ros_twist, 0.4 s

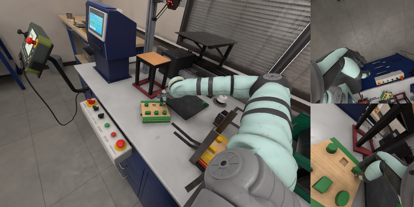R 485 -502 50, 0 0 -100, 84 -55 0, 8, tips 13 28 104, 20 49 105, 5 49 105. L 400 480 420, 43 -81 -41, 20 -36 91, 21, tips 13 -23 104, 21 -56 105, 6 -56 105. Base. Head -43 32. Camera 170 -61 499, 49 -58 -65, -67 -73 15

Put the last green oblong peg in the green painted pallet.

right_twist: {linear: {x: 0.000, y: 0.000, z: -0.004}, angular: {x: 0.00, y: 0.00, z: 0.00}}
right_gripper: {position: 0.000}
right_thumb: {thumb_x: 0.000, thumb_y: 0.000, thumb_z: 0.000}
right_index: {index_x: 0.000, index_y: 0.000, index_z: 0.000}
right_middle: {middle_x: 0.000, middle_y: 0.000, middle_z: 0.000}
left_twist: {linear: {x: 0.000, y: 0.000, z: 0.000}, angular: {x: 0.00, y: 0.00, z: 0.00}}
left_gripper: {position: 0.021}
left_thumb: {thumb_x: 0.000, thumb_y: 0.000, thumb_z: 0.000}
left_index: {index_x: 0.000, index_y: 0.000, index_z: 0.000}
left_middle: {middle_x: 0.000, middle_y: 0.000, middle_z: 0.000}
cmd_vel: {linear: {x: 0.000, y: 0.000}, angular: {z: 0.000}}
head: {pan: 0.00, tilt: 0.00}
